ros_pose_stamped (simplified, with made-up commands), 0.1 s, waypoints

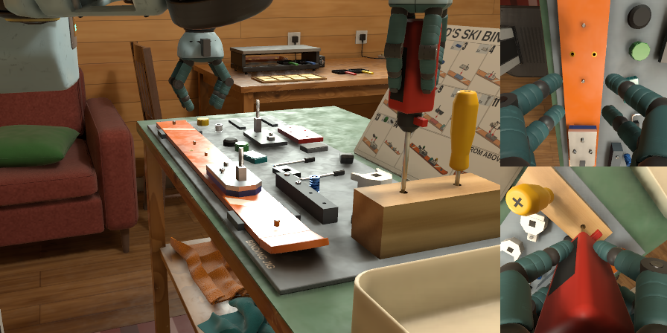R 497 -406 1044, 0 0 -100, -70 -71 0, 17, tips 19 -16 129, 19 16 129, -19 19 130, -19 -19 130. L 355 59 943, 0 0 -100, 100 0 0, 40, tips 19 28 131, 19 -28 131, -19 -28 131, -19 28 131. Base. Camera 89 -955 1140, 32 90 -30, 94 -34 0
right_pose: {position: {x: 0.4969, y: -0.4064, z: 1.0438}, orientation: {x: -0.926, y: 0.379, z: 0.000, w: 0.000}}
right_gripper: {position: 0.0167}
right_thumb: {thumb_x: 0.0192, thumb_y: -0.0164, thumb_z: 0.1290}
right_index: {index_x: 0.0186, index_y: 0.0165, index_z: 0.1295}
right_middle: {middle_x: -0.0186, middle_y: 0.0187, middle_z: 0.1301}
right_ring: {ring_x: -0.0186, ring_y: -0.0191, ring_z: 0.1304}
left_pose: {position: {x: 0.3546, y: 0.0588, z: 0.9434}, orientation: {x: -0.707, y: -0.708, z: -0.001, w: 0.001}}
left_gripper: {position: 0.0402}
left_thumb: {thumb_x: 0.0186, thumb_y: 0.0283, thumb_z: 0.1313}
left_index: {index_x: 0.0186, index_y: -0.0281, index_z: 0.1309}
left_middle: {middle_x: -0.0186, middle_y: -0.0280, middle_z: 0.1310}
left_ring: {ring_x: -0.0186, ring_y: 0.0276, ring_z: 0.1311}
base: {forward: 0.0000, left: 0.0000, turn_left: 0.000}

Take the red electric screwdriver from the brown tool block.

right_pose: {position: {x: 0.4789, y: -0.3680, z: 1.0638}, orientation: {x: -0.925, y: 0.381, z: -0.001, w: 0.001}}
right_gripper: {position: 0.0014}
right_thumb: {thumb_x: 0.0182, thumb_y: 0.0074, thumb_z: 0.1170}
right_index: {index_x: 0.0186, index_y: -0.0203, index_z: 0.1055}
right_middle: {middle_x: -0.0186, middle_y: -0.0211, middle_z: 0.1032}
right_ring: {ring_x: -0.0186, ring_y: 0.0217, ring_z: 0.1025}
left_pose: {position: {x: 0.3540, y: 0.0591, z: 0.9442}, orientation: {x: -0.709, y: -0.705, z: -0.001, w: 0.000}}
left_thumb: {thumb_x: 0.0186, thumb_y: 0.0276, thumb_z: 0.1315}
left_index: {index_x: 0.0186, index_y: -0.0277, index_z: 0.1313}
left_middle: {middle_x: -0.0186, middle_y: -0.0285, middle_z: 0.1313}
left_ring: {ring_x: -0.0186, ring_y: 0.0280, ring_z: 0.1312}
base: {forward: 0.0000, left: 0.0001, turn_left: 0.000}
